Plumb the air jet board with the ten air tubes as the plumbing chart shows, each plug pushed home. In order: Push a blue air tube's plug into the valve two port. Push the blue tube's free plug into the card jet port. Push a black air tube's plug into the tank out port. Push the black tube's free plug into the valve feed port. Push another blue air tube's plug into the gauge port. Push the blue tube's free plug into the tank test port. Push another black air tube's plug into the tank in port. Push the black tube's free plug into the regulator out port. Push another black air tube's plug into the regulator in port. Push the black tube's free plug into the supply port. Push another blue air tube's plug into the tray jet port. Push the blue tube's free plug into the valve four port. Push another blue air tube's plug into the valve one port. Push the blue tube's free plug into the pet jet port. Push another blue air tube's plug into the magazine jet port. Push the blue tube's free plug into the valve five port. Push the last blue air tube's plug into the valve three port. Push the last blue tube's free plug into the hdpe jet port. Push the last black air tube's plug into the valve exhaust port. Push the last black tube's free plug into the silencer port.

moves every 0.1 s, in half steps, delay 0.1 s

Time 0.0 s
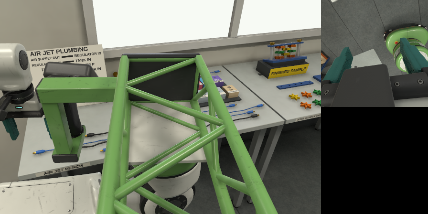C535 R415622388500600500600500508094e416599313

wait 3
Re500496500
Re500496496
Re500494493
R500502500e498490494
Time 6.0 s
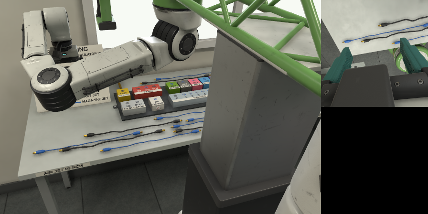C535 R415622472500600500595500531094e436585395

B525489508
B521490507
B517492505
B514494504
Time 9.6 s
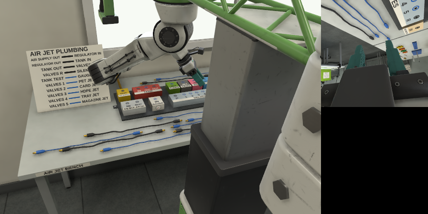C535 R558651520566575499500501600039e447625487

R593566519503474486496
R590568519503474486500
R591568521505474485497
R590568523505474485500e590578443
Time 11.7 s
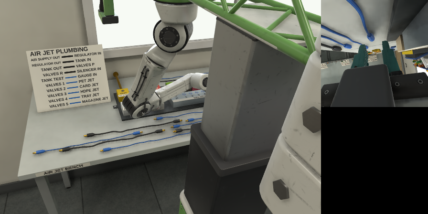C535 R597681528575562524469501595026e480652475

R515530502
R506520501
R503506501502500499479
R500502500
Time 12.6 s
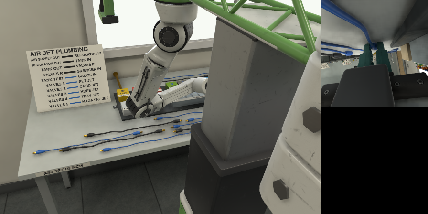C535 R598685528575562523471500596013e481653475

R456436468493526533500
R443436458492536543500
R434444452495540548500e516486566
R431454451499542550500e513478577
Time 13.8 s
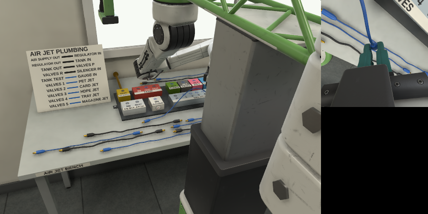C535 R563664514493600504548499588013e487620529

R449498570529540538500e537356592
R451496576531538537500e539380565
R453498579534538535500e532416539
R454504574534536531500e522444524
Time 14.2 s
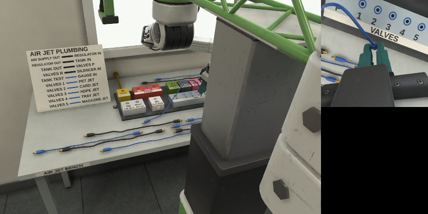C535 R552664529471591530571499571013e494595544

R465516553527528523500e517470513
R478526533519518514500e513492506
R490520514509510506500e510500501
hold
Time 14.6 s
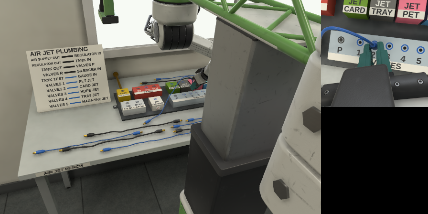C535 R545668539466579551583500556013e497591546

R500500500
hold
hold
hold
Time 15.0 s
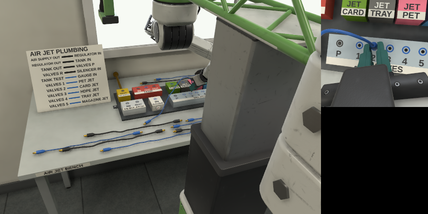C535 R545668539466579551583500556013e497591546

R499500498
R496502500
R491504501
R494508502
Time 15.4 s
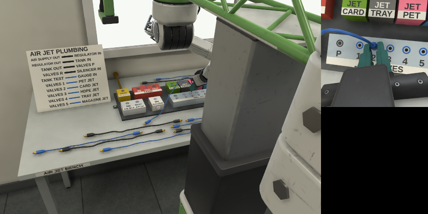C535 R545669539466579551583500556013e496591545

R497510499
R499512498501500502500
R500512500
R500510500
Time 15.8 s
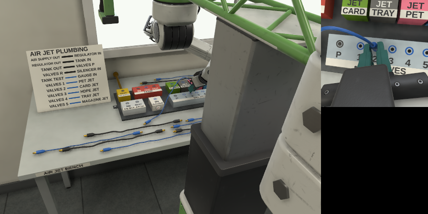C535 R544671539466579551583500556013e497593545

R500512500
R500514500
R500514500
R499514498
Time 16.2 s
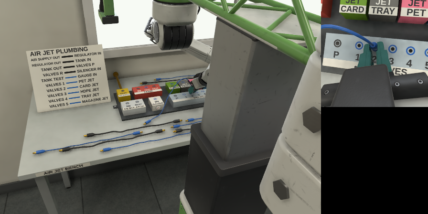C535 R544673539465578552583500556013e497594545

R499516498
R499516498
R499514498
R499518498
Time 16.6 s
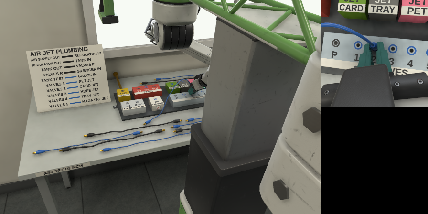C535 R544674539465578552583500556013e498595544

R500500500497500499500
hold
hold
hold
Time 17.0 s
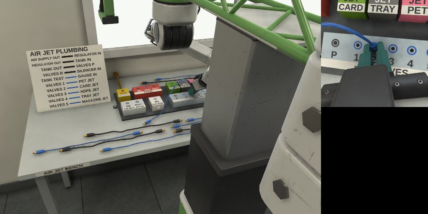C535 R544675539465578551583500556013e497595544

hold
hold
R499496498499500498500
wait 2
R500500500500500500500
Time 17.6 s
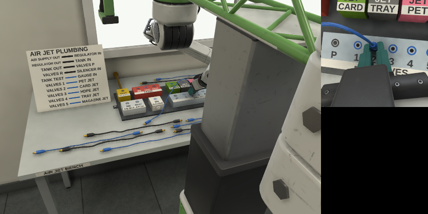C535 R544675539466579551583499556013e496595544

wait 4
R500500500500500500515
R500500500500500500508
hold
hold
hold
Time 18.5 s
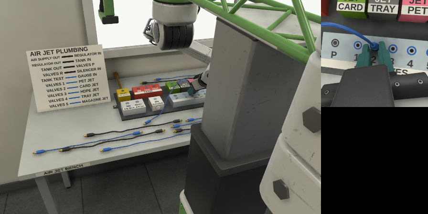C535 R544675539466579551583499556026e496595544

hold
R506490487
R520470461501500502500
R526454441494506499500e531502504
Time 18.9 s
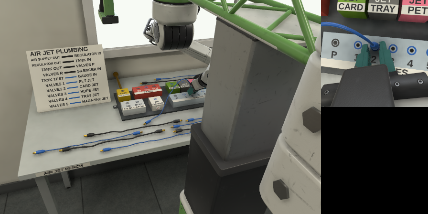C535 R545673538466579551583500556021e498596544

R519448436483518492500e499482506
R503458434473530487505e462470503
R487480428463540483500e429468493
R478496420457544485503e412468487
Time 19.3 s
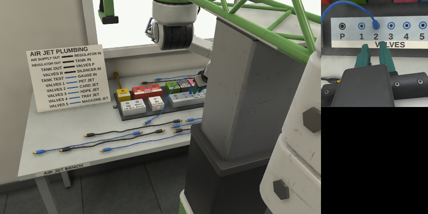C535 R548664524479588544591501542021e492591545

R473502416454546487500e410466481
R474504414451546490500e421466479
R475504416450546496500
R473504420450546499503
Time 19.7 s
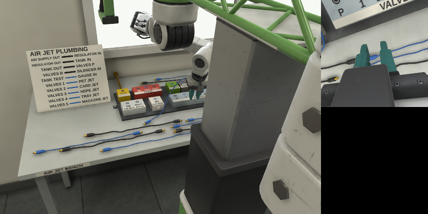C535 R543665506497599516600501509024e476585541

R467506426450546503500
R462508436452546507504
R455510451453546511500
R441512466452546514504
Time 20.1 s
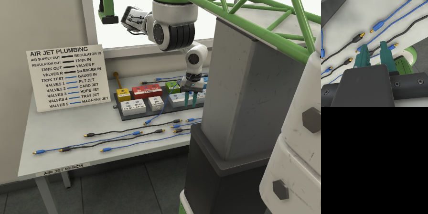C535 R536666491494598483597502475028e471580539

R427512485452546518500
R412514499457544522500
R398516510463542524500e476512484
R388516514471536521500e445534461
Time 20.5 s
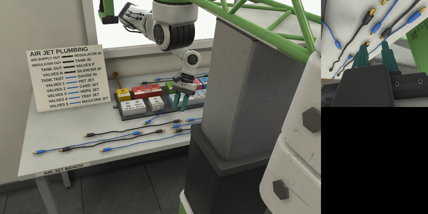C535 R520669489471586458584501445028e467579537

R386516515479526516504e423538442
R398522510489518512500e428530442
R418532505494510509500e441532445
R446532501497506507500e462526462
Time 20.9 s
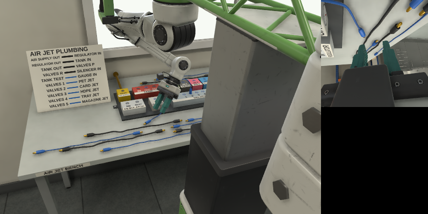C535 R497673491455576453573500431032e452585525

R474518500
hold
R501500502500502500503
hold
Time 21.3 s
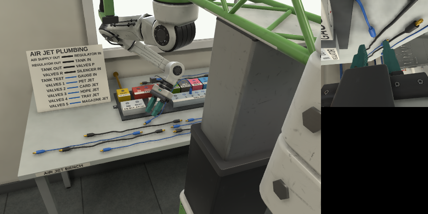C535 R492676491453575453572501430032e451587523

hold
R500500500502500499496
hold
hold
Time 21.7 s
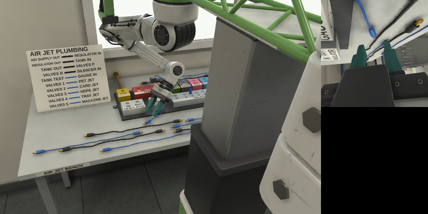C535 R492676491453575453571501430035e451587523

R500498500500498500505
hold
hold
R494520494498500501494e493526485
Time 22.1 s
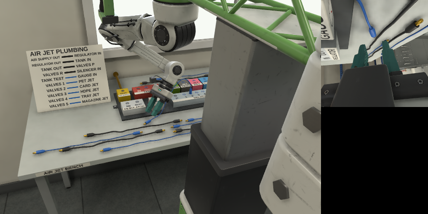C535 R492676491454575453572501430030e450587523

R487540491e486546471
R486546490e489544471
R489538490
R493524493
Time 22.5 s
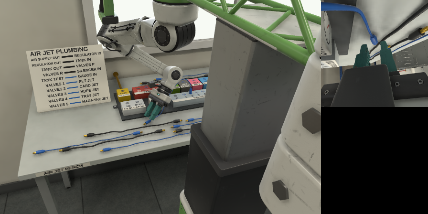C535 R490684489453574452572500430024e448595518

R496508498500500500500
hold
hold
hold
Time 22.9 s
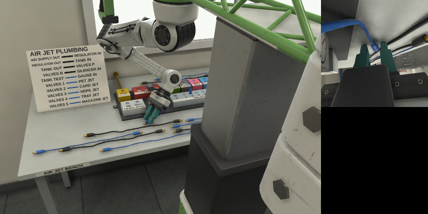C535 R489686489453574452572500430024e448595518

R502500499
R502500499500498500476
hold
R500500500
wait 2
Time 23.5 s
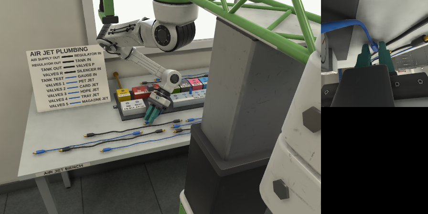C535 R490686489454574452572500431013e448596517

hold
R500494500
R500468500507498496500
R503440505512494490500
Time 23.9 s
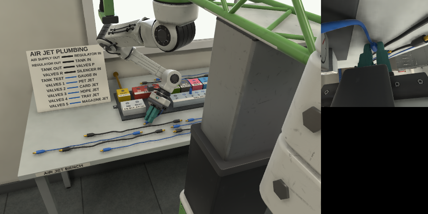C535 R490685489454575452573500431013e447593517

R520426528524488478500
R540430555535482469500
R556446581542480466500
R565466599545480467500
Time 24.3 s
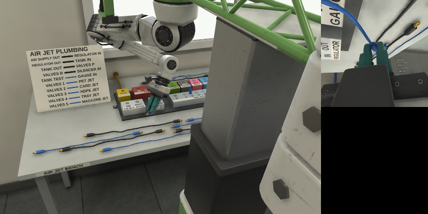C535 R495670497472589465579501439013e437580509

R569480605545480467500e482490476
R568484604546480468500
R573488605548480472500
R577492607549480473500
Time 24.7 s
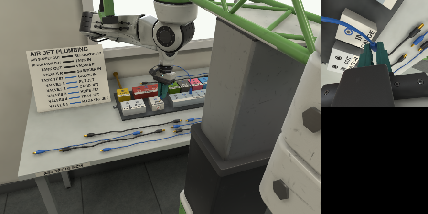C535 R509666518496600495587501451013e434581505

R578494605552480474500
R571492602553480476500e513556501
R562494602556480476500e518566495
R546498606559478477500e517574482
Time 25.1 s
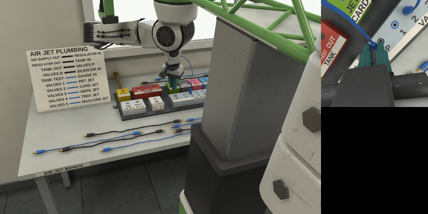C535 R524664540512594532593501464013e438592506

R505500601559478481500
R465504591554480485500
R455520564540486489500
R467532537525492494500
